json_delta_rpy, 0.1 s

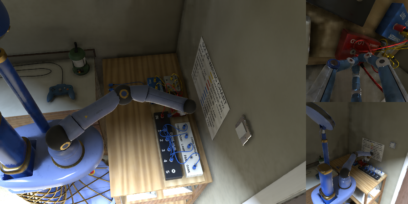R 681 228 866, 5 54 -84, 8 84 54, 3, tips 0 -4 143, 12 4 145, -12 4 145. Base. Camera 350 -536 2098, 12 55 -83, 99 -15 4

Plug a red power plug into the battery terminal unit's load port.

{"arm": {"position": {"x": 0.1, "y": 0.1, "z": -1.3}, "grip": 0.04}}
